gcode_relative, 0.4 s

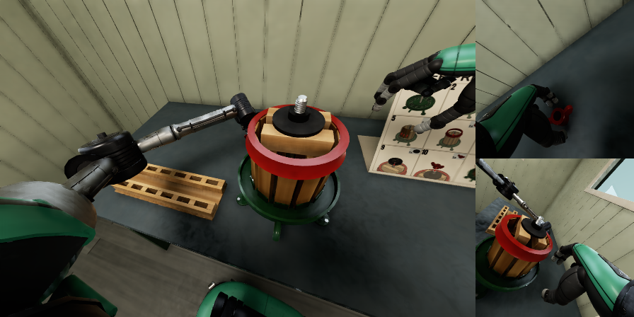R 521 -125 278, 10 29 -95, 31 90 31, 61, tips 15 9 124, 24 84 126, 6 85 126, -10 40 66, -21 39 60. L 663 208 26, 0 0 -100, -98 -21 0, 58, tips 15 -10 124, 24 -83 125, 6 -83 125, -10 -40 66, -21 -39 60. Base. Camera 178 35 465, 59 32 -74, 38 -92 -9

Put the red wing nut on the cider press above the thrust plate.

T1 G91 G1 X0.0 Y0.0 Z0.0 A0.0 B0.0 C0.0 S61.2
T2 G91 G1 X0.5 Y0.1 Z-5.0 A0.0 B0.0 C0.0 S57.8
